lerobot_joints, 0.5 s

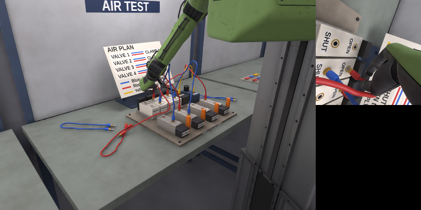R joints -54 68 86 -49 46, 121 -686 987, -51 -66 -55, 86 -34 -38, 0, tips 20 39 124, 21 57 126, 6 33 91, -11 42 110. Torso joints 939. Base. Camera 321 382 1361, -19 -90 -39, -98 21 0
{"j1.pos": -54.4, "j2.pos": 68.0, "j3.pos": 85.9, "j4.pos": -48.6, "j5.pos": 45.6, "grip.pos": 0, "thumb_x.pos": 19.8, "thumb_y.pos": 39.4, "thumb_z.pos": 124.2, "index_x.pos": 20.9, "index_y.pos": 57.0, "index_z.pos": 126.4, "middle_x.pos": 5.6, "middle_y.pos": 33.3, "middle_z.pos": 91.3, "ring_x.pos": -10.9, "ring_y.pos": 41.7, "ring_z.pos": 110.2, "t1.pos": 938.5, "forward.pos": 0.0, "left.pos": 0.0, "turn_left.pos": 0.0}

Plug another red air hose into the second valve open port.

{"j1.pos": -53.8, "j2.pos": 67.5, "j3.pos": 85.4, "j4.pos": -48.3, "j5.pos": 45.2, "grip.pos": 0, "thumb_x.pos": 20.4, "thumb_y.pos": 46.5, "thumb_z.pos": 121.9, "index_x.pos": 20.6, "index_y.pos": 51.5, "index_z.pos": 124.7, "middle_x.pos": 5.6, "middle_y.pos": 33.2, "middle_z.pos": 91.3, "ring_x.pos": -10.9, "ring_y.pos": 41.1, "ring_z.pos": 110.0, "t1.pos": 935.0, "forward.pos": 0.0, "left.pos": 0.0, "turn_left.pos": 0.0}
